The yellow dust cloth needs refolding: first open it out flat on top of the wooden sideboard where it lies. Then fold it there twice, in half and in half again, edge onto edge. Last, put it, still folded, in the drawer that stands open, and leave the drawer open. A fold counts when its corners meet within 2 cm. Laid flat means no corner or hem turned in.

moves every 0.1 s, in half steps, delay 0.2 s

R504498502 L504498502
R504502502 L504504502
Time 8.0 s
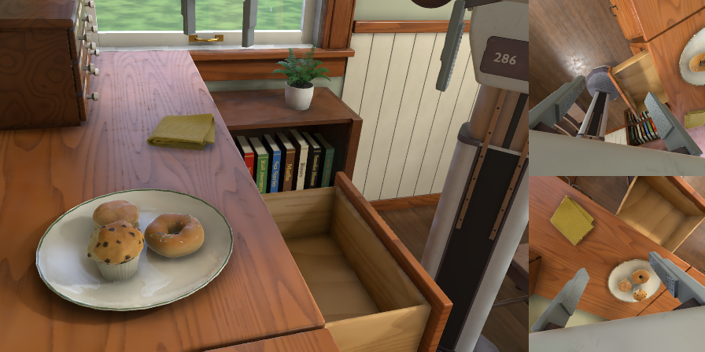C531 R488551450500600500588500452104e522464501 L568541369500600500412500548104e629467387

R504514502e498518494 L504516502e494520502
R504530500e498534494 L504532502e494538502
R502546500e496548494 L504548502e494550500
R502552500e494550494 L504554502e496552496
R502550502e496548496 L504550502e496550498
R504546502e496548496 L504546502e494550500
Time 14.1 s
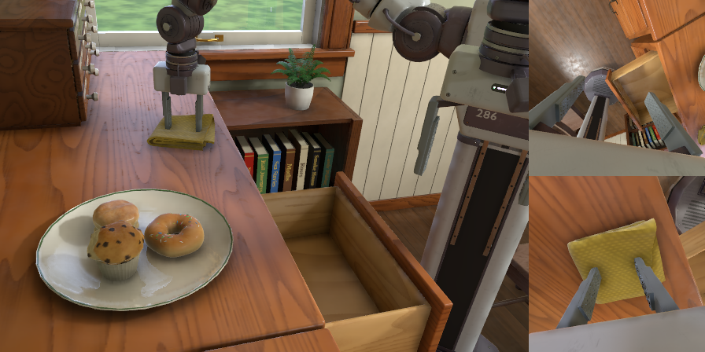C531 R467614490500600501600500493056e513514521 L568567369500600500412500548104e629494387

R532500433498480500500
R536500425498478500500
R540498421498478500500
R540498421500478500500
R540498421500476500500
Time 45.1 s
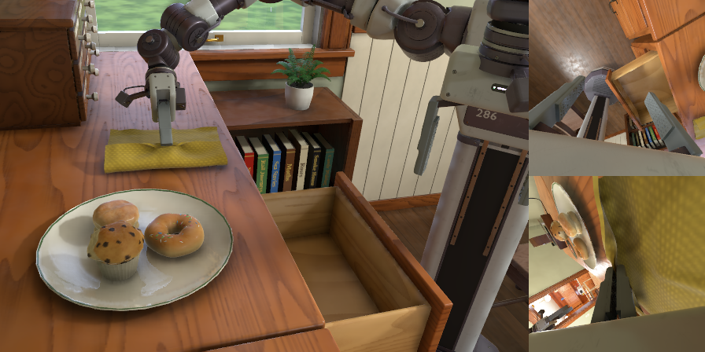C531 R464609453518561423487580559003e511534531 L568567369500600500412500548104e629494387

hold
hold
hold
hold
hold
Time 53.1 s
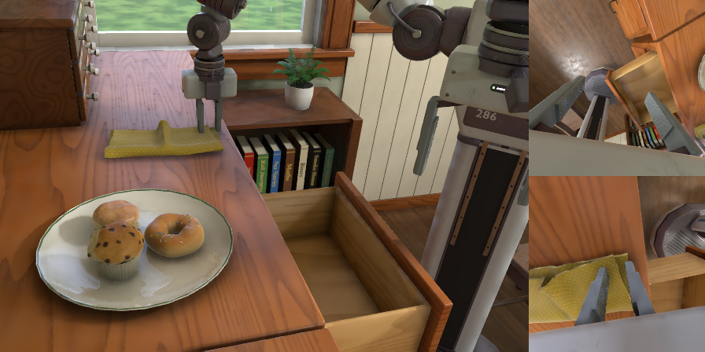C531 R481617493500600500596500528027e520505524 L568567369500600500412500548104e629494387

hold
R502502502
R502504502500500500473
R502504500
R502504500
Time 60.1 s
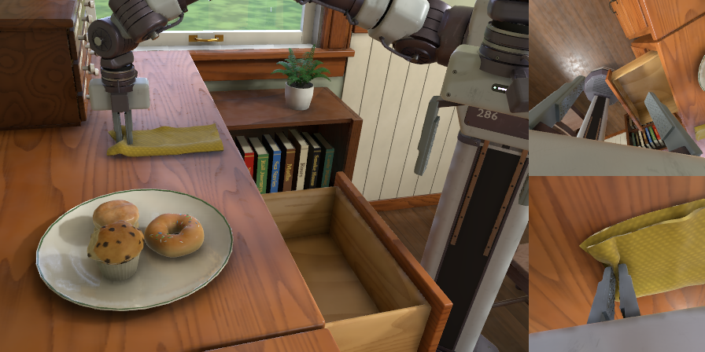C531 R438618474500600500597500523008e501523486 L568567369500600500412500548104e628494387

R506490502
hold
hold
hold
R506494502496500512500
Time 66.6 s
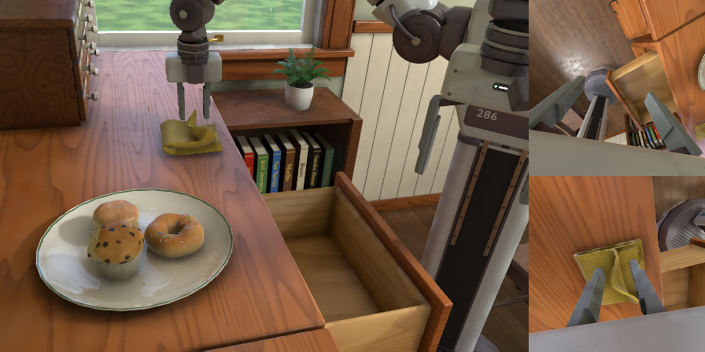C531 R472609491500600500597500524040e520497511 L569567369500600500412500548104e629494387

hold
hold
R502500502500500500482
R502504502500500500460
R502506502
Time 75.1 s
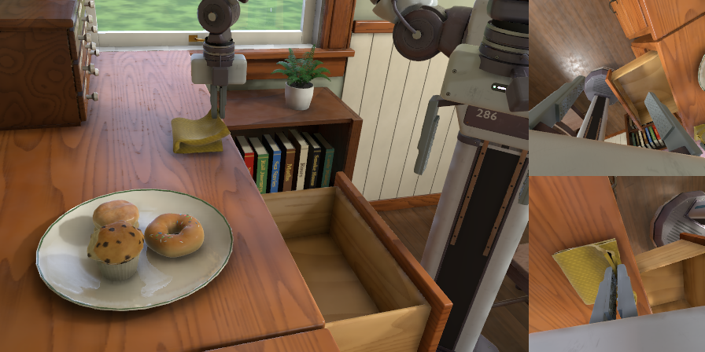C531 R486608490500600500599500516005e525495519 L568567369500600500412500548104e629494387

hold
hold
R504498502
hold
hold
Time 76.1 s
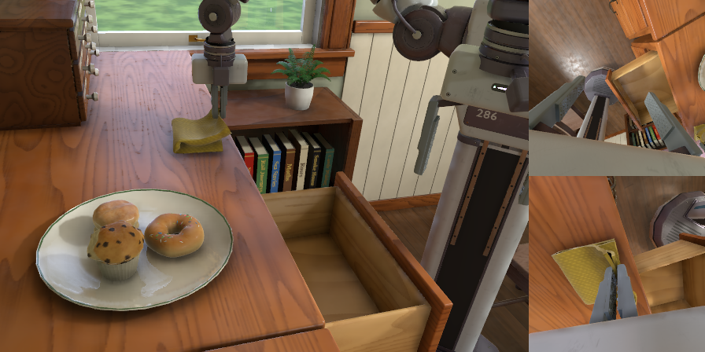C531 R486608490500600500599500516005e525495520 L569567369500600500412500548104e629494387

R504528500500500502519
hold
hold
R502494500
R506492500
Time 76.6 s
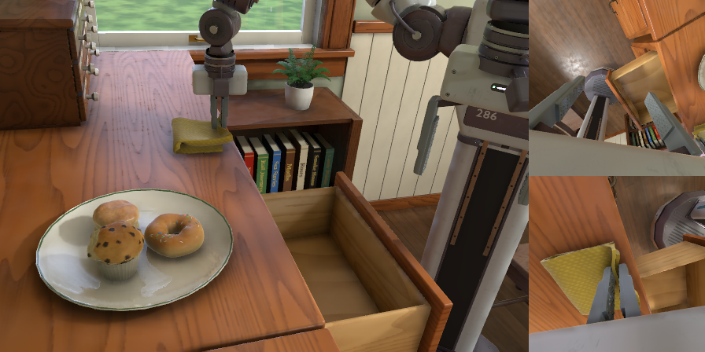C531 R486614491500600500599500516013e522499520 L568567369500600500412500548104e629494387

R520492503
R536488507500500500510
R532464505
R510438502500500500520
R474434491
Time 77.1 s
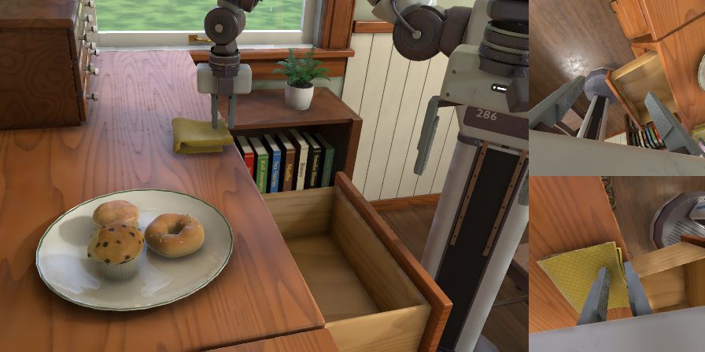C531 R489613491500600500599500516024e525497521 L568567369500600500412500548104e629494387

R447446484
R441466482
R454482487
R476490495
hold
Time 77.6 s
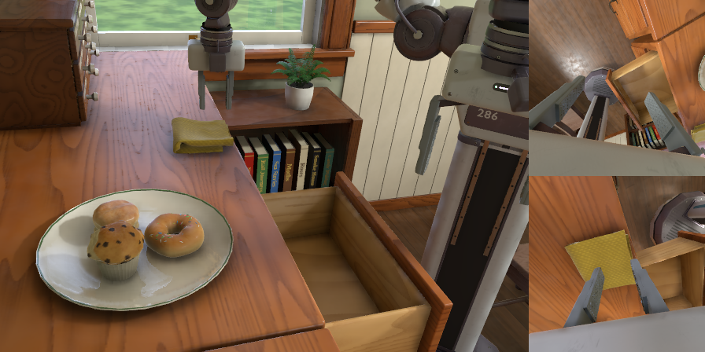C531 R483600489500600500599500516044e527491517 L569567369500600500412500548104e629494387

hold
hold
hold
R520514505500498500484
R540530511500496500500e500506514
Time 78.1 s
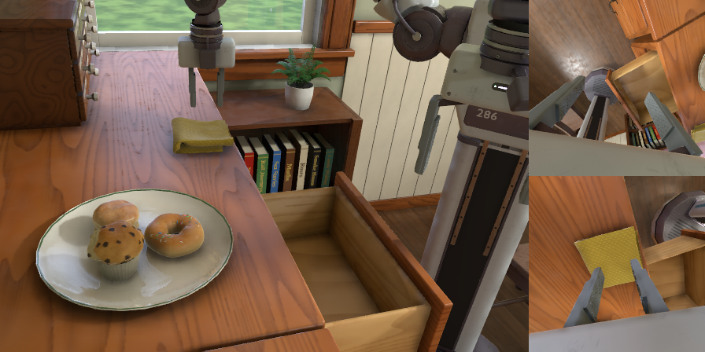C531 R479599488500600500599500516044e526492516 L569567369500600500412500548104e629494387

R556544514500494500500e501510520
R559548516500494500500e497514520
R544548513e488522516
R524542507e482524509
R510540502e478526503
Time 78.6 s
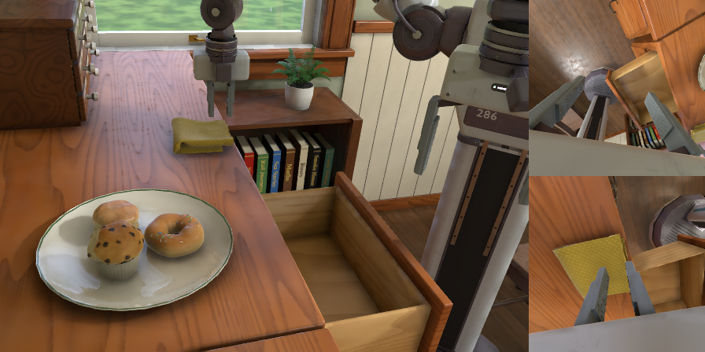C531 R488607490500600500598500520028e527493520 L569567369500600500412500548104e629494387

R506536500e476526497
R504522500
hold
hold
hold
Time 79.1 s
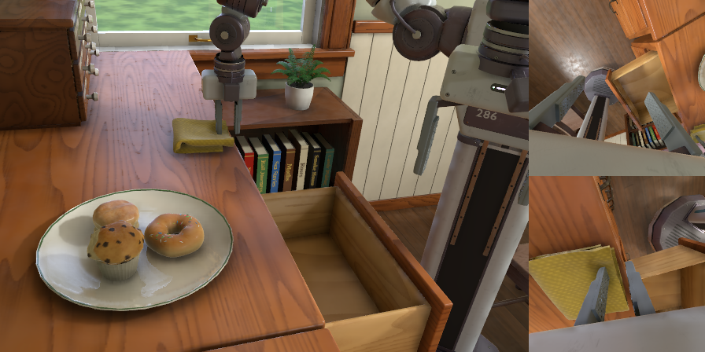C531 R491617491500600500598500520028e523499521 L568567369500600500412500548104e629494387

hold
R500506502498498498472
R498510502498496498500
R496510502
R496508500
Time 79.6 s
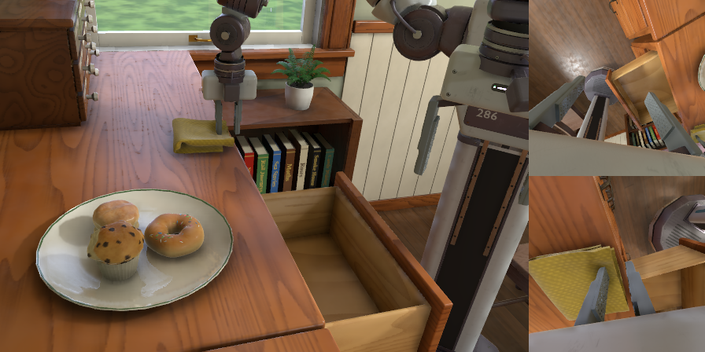C531 R491617491500600500598500520027e523499521 L569567369500600500412500548104e629494387

R498504500
hold
hold
R502500502
R500490500
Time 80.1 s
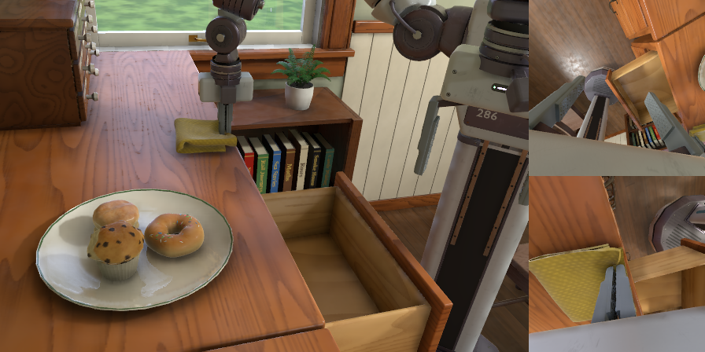C531 R489618491500600499598500522002e522500521 L569567369500600500412500548104e629494387

R498478500
R496470500
R498472500
R500482500
hold
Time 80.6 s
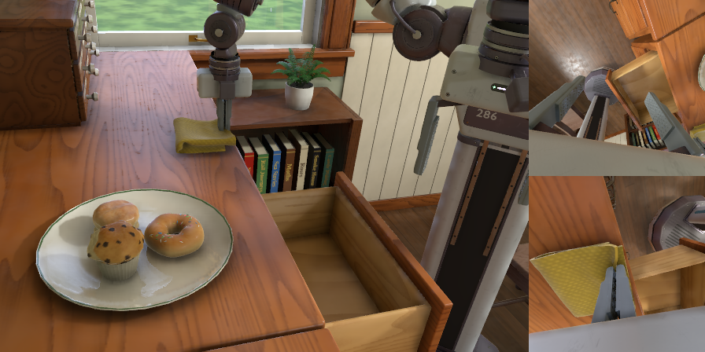C531 R488614491500600499598500522002e524497521 L568567369500600500412500548104e629494387

R502496502
hold
hold
hold
R502496500500502502527
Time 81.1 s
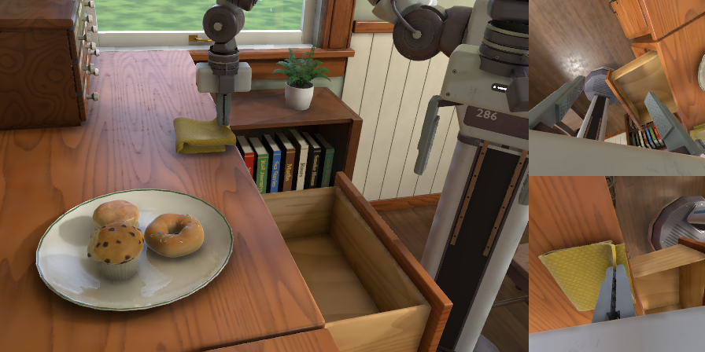C531 R488613491501600499598500522002e524497521 L568567369500600500412500548104e629494387

R502494500
R502494500
R502494502500500502500
R506496502498500512500
R508500502497500522500
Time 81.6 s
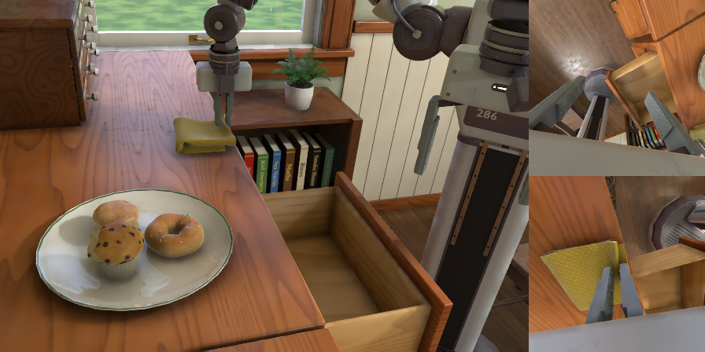C531 R488612491500600500598500521016e524497521 L569567369500600500412500548104e629494387

R512504504495500530500
R512504504493500532500
R510508502493500526500
R508512500495500520500
R506520500
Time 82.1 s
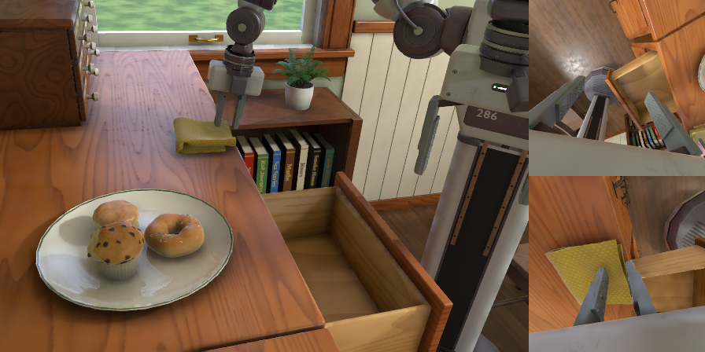C531 R490613491479598496596521520029e530496528 L569567369500600500412500548104e629494387

R504522500
R504516502
R502506502
hold
hold
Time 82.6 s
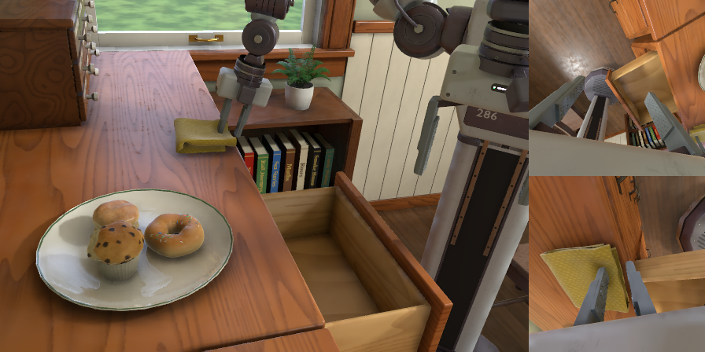C531 R490617491473596494594528520029e528499529 L568567369500600500412500548104e629494387

hold
R498500500500500500471
R494502498
R492502498
R492502498
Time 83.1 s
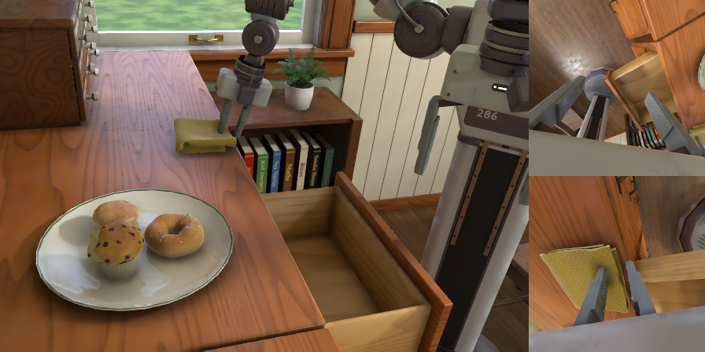C531 R490617491473596494594528520027e528499529 L569567369500600500412500548104e629494387

R494500500
R498500500
hold
R500498500
R498486500
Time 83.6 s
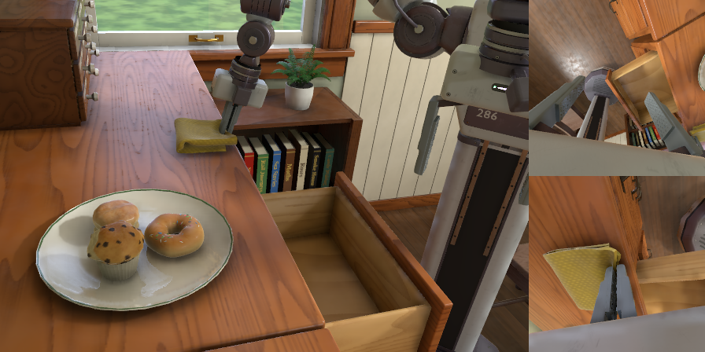C531 R488618491473596494594527520003e527500529 L569567369500600500412500548104e629494387

R498474500500500502500
R498468500
R500470498
R500480500
hold
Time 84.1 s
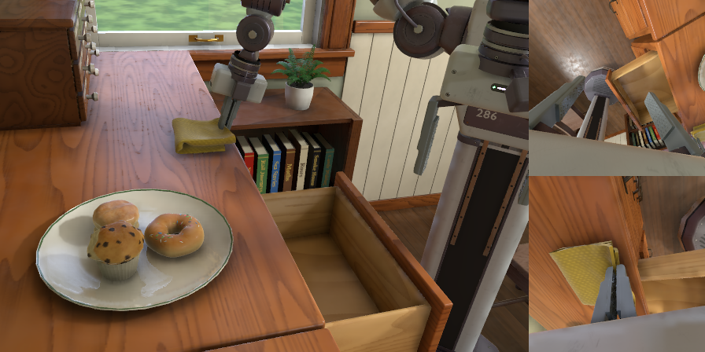C531 R487613490472596494594528520003e530496529 L568567369500600500412500548104e629494387

hold
hold
hold
hold
R496482498500500500500
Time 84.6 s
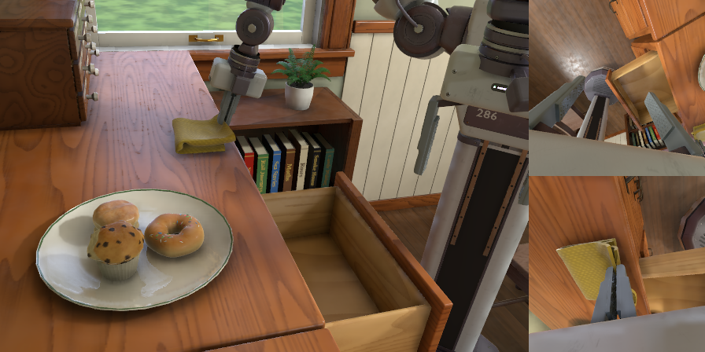C531 R487612490473596494594528520003e530496529 L568567369500600500412500548104e629494387

R488468496
R482458497
R480458497e512480486
R474464495
R470472493
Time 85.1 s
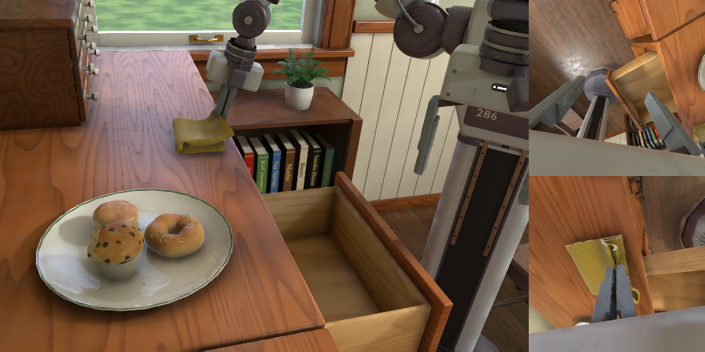C531 R484606490473596495594528520003e533492527 L569567369500600500412500548104e629494387

R468482495
R470488495
R482492499
hold
hold
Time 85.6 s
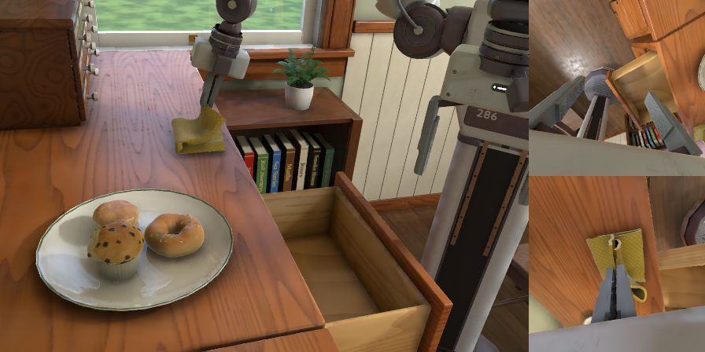C531 R477601488473596494594528520003e532491525 L568567369500600500412500548104e629494387

R504498500
hold
hold
hold
hold
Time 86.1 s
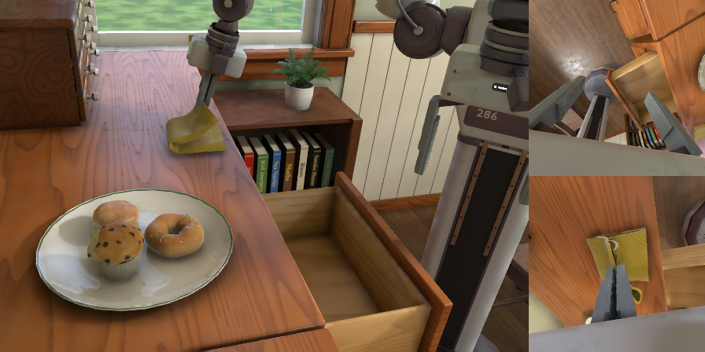C531 R476601488473596494594528520003e532492525 L569567369500600500412500548104e629494387

hold
hold
hold
hold
hold
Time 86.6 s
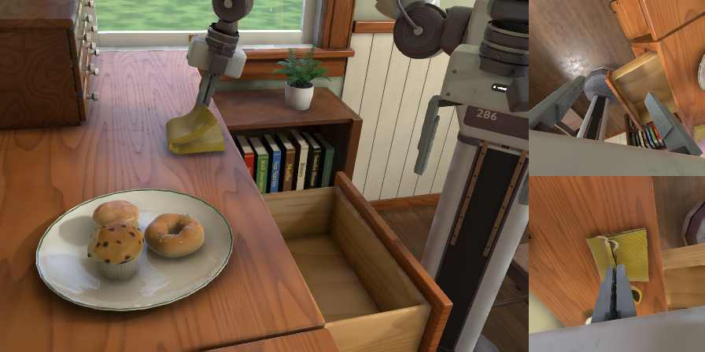C531 R476601488473596494594528520003e532492525 L569567369500600500412500548104e629494387

hold
hold
hold
hold
hold
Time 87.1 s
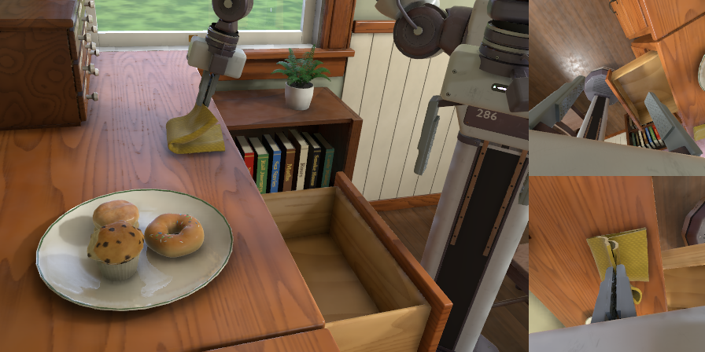C531 R476601488473596494594528520003e532492525 L568567369500600500412500548104e629494387

hold
hold
hold
hold
hold
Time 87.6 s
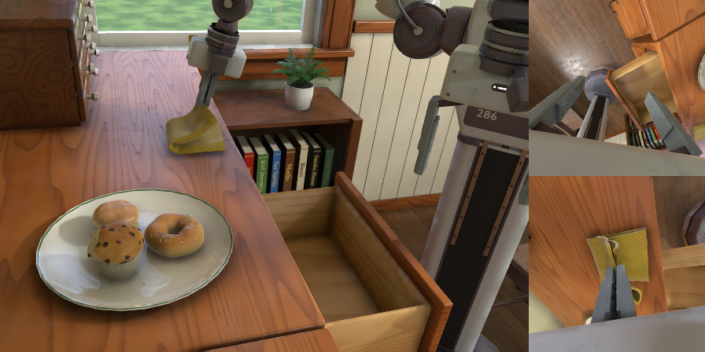C531 R476601488473596494594528520003e532492525 L568567369500600500412500548104e629494387

hold
hold
hold
hold
hold
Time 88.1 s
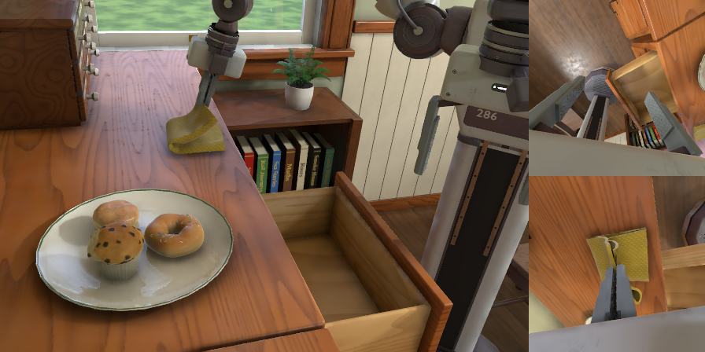C531 R476601488473596494594528520003e532492525 L569567369500600500412500548104e629494387

hold
hold
hold
hold
hold
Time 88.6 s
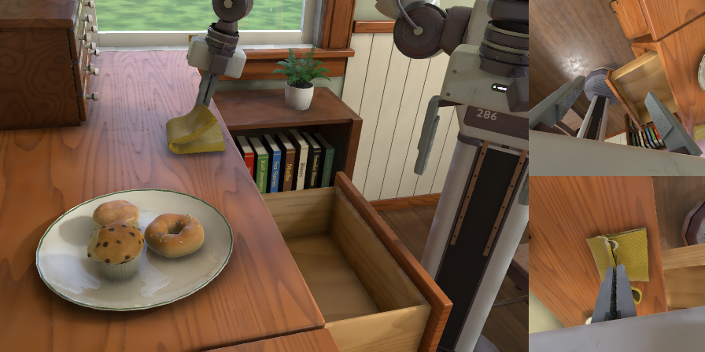C531 R476601488473596494594528520003e532492525 L569567369500600500412500548104e629494387

hold
hold
hold
hold
hold
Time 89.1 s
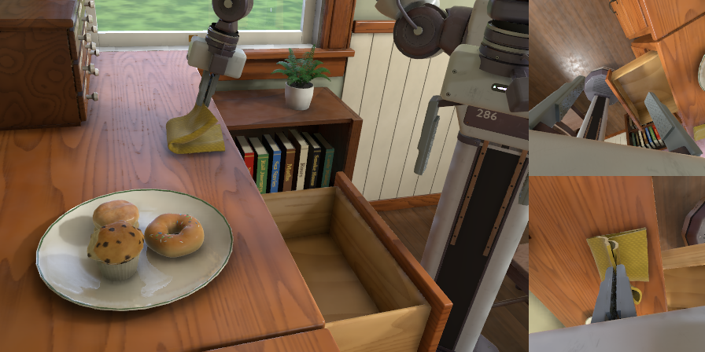C531 R476601488473596494594528520003e532492525 L568567369500600500412500548104e629494387

hold
hold
hold
hold
hold
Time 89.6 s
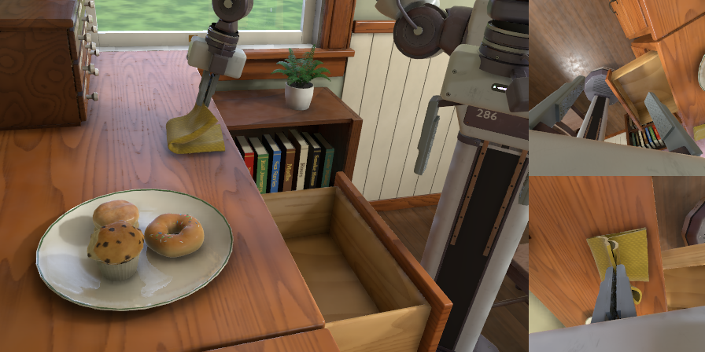C531 R476601488473596494594528520003e532492525 L568567369500600500412500548104e629494387

hold
hold
hold
hold
hold
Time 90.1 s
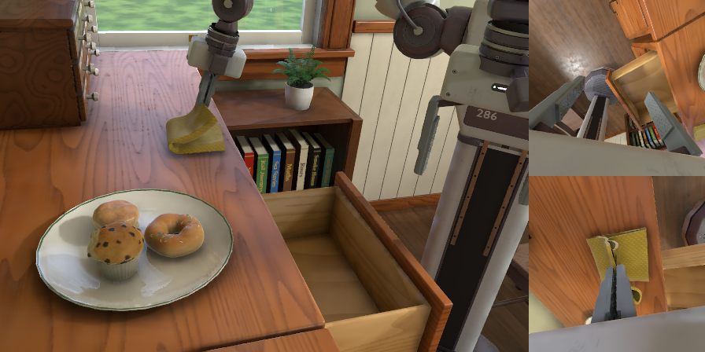C531 R476601488473596494594528520003e532492525 L568567369500600500412500548104e629494387

hold
hold
hold
hold
hold
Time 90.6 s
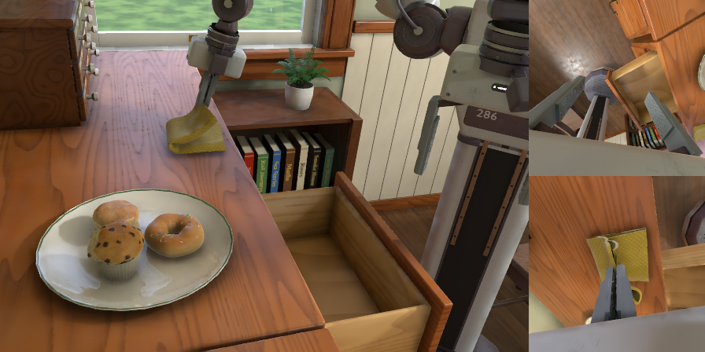C531 R476601488473596494594528520003e532492525 L569567369500600500412500548104e629494387

hold
hold
hold
hold
hold
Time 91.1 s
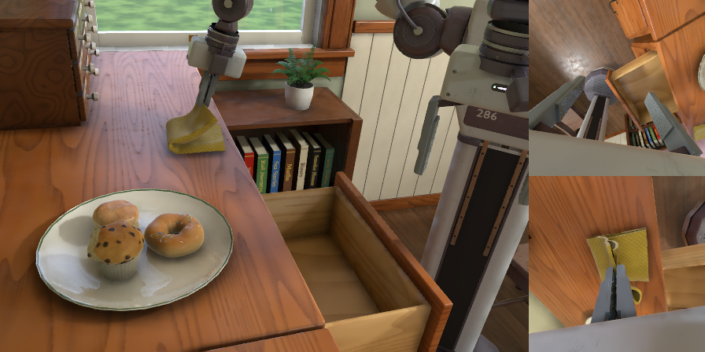C531 R476601488473596494594528520003e532492525 L568567369500600500412500548104e629494387

hold
hold
hold
hold
hold
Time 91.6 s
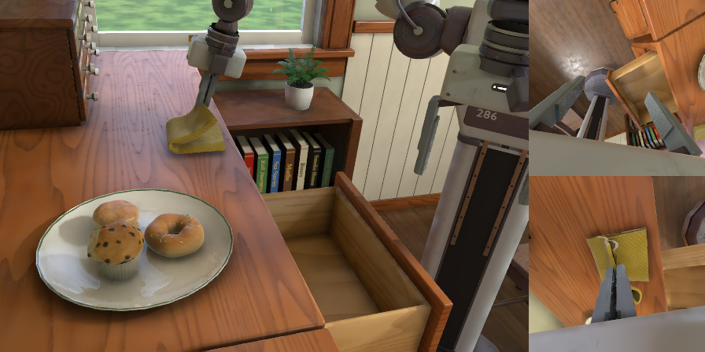C531 R476601488473596494594528520003e532492525 L569567369500600500412500548104e629494387

hold
hold
R514508504
R522518505498500500500
R526526505
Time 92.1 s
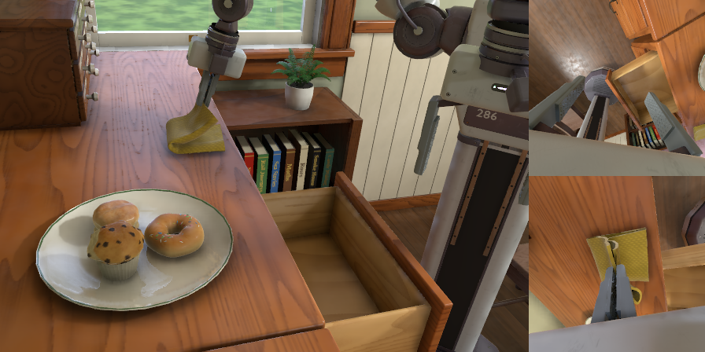C531 R476601488473596494594528520003e532492525 L568567369500600500412500548104e629494387

R524526505
R520524503500500500500
R516520504
R510512502
hold
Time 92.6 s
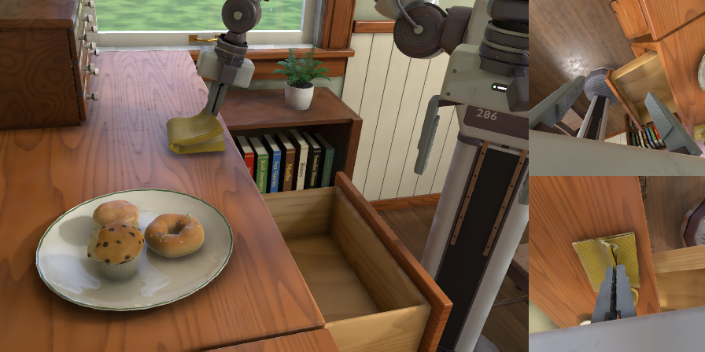C531 R481607489473596494594528520003e531495527 L569567369500600500412500548104e629494387

R504498502
hold
hold
hold
hold
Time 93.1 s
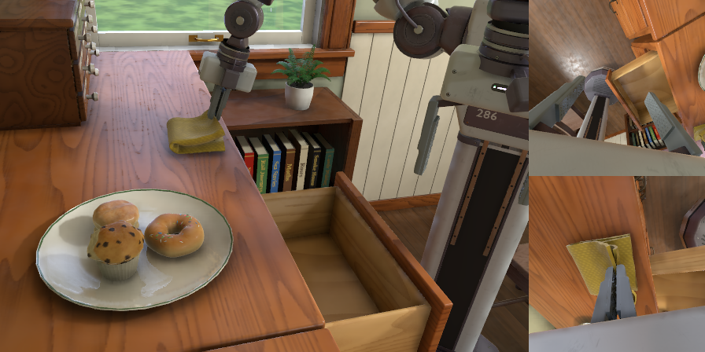C531 R482609489473596494594528520003e530495527 L569567369500600500412500548104e629494387

hold
hold
hold
hold
hold
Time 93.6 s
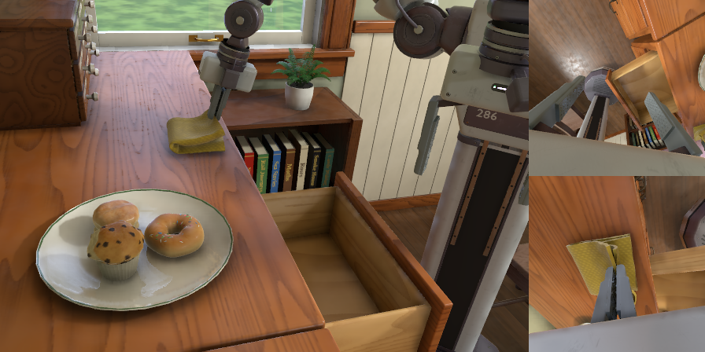C531 R482609489473596494594528520003e530495527 L568567369500600500412500548104e629494387

hold
hold
hold
hold
hold
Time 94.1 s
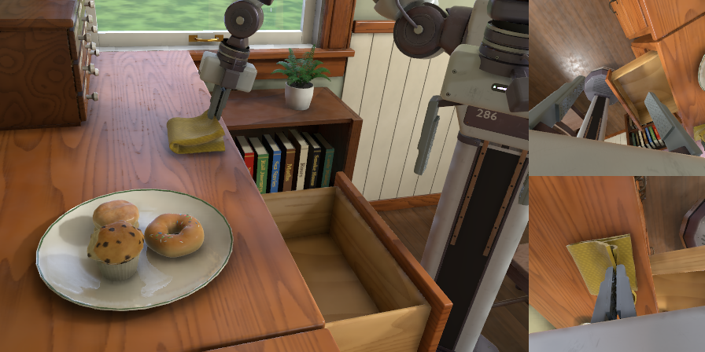C531 R482609489473596494594528520003e530495527 L568567369500600500412500548104e629494387

hold
R504500500
R506508502
R508518504
R506524504
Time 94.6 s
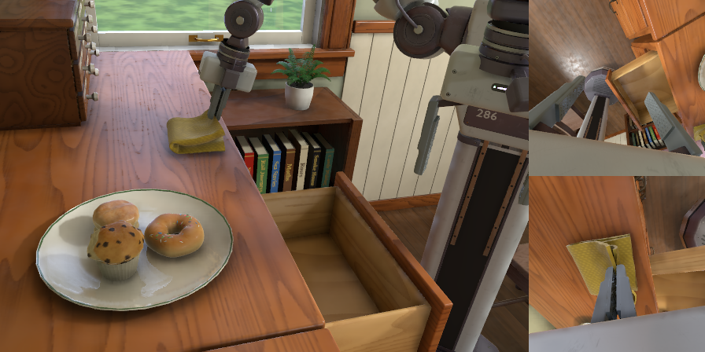C531 R482609489473596494594528520003e530495527 L569567369500600500412500548104e629494387

R504522504502500500521
R504514502
R504502500500500498500
R504496502504500486500
R510494504507500472500
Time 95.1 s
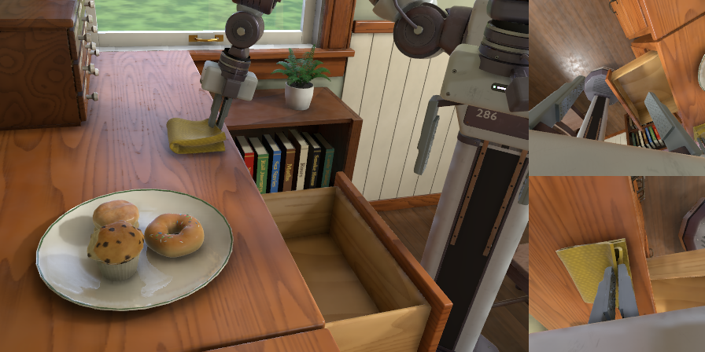C531 R483614490474596495594527521010e527498527 L568567369500600500412500548104e629494387

R526494507509500464500
R540488509507500464510
R534462507505500476500
R510436500502500490518e521464479
R472432489e509470468
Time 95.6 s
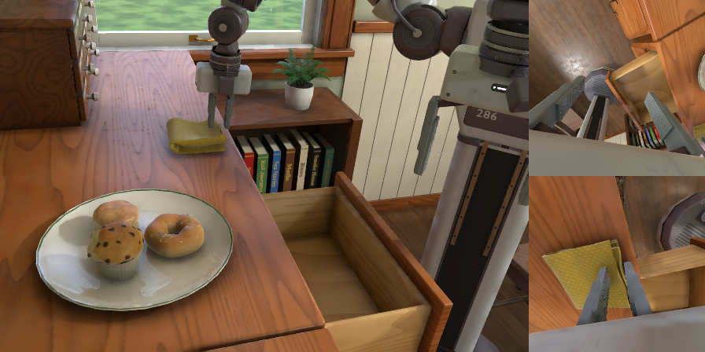C531 R488612491498600500598502521029e525496522 L568568369500600500412500548104e629494387

R441446478
R437470476
R449484482
R476492491
hold
